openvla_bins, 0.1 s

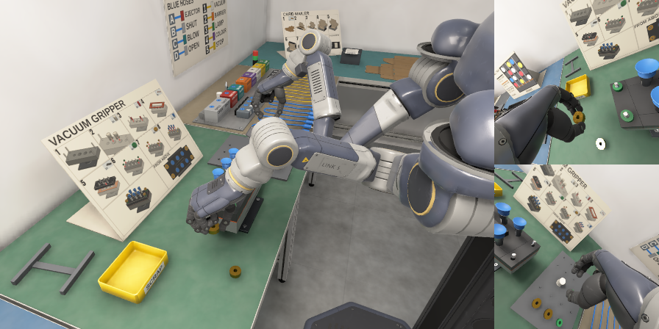R 66 -154 948, -1 82 57, -98 -12 16, 32, tips 15 23 124, 24 70 125, 7 70 126, -10 40 66, -21 39 60. L -70 127 643, 0 82 58, 100 -2 3, 18, tips 14 -29 124, 23 -62 125, 6 -63 125, -10 -43 56, -22 -42 51. Base. Camera 1411, 0 -82 -57

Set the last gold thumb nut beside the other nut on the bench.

128 128 128 128 128 128 86 128 128 128 128 128 128 128 128 128 128 128 128 128 128 128 131 137 124 128 137 134 10 128 128 128 128 128 128 128 128 128 128 128 128 128 128 128 128 128 128
